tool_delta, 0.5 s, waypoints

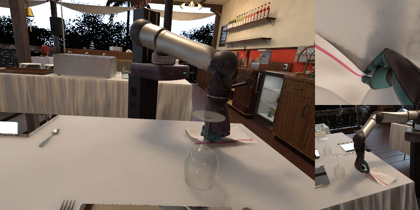R 187 251 546, -15 79 59, 20 61 -76, 0, tips 14 38 125, 16 52 126, 6 44 66, -10 41 59, -21 40 54. Camera 285, 2 27 96, 100 -6 0

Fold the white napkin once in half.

R500505506500500500501t502505499i501497499m500499503r500500503l501500501
